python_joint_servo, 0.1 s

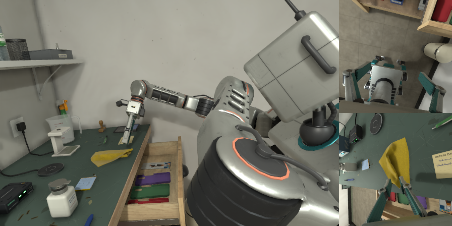R joints 138 46 -70 50 -110 113 -31, 835 -414 920, 28 50 -82, 13 -87 -48, 27. L joints 154 5 -78 108 -98 115 -110, 421 -39 898, -5 0 -100, 0 -100 0, 144. Torso joints 58. Camera 562 499 1266, 6 -97 -25, -99 -4 -10
right.servo_j([2.401, 0.803, -1.230, 0.878, -1.923, 1.966, -0.533])
right.gripper.move(0.027)
left.servo_j([2.689, 0.079, -1.361, 1.892, -1.709, 2.007, -1.925])
left.gripper.move(0.144)
torso.move(0.058)

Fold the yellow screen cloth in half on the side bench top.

right.servo_j([2.379, 0.797, -1.204, 0.962, -1.932, 1.859, -0.575])
